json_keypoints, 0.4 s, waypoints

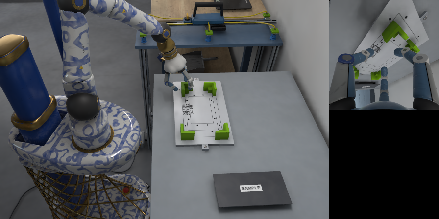R 344 295 88, 35 2 -94, 83 45 32, 54, tips 0 -35 147, 30 17 146, -31 18 146. Base. Camera 541 -614 884, -21 67 -71, 96 28 -2
{"arm": {"points": [302.1, 292.4, 200.7, 313.6, 278.6, 76.4, 375.3, 312.3, 100.6], "thumb": [0.0, -35.2, 146.8], "index": [30.4, 17.0, 146.4], "middle": [-30.7, 17.9, 146.2]}, "base": [0.0, 0.0, 0.000]}

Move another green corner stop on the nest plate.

{"arm": {"points": [346.1, 116.0, 195.4, 348.5, 133.8, 71.0, 419.3, 135.5, 95.1], "thumb": [0.0, -35.3, 146.8], "index": [30.7, 17.3, 146.4], "middle": [-30.8, 18.0, 146.1]}, "base": [0.1, -0.1, 0.000]}
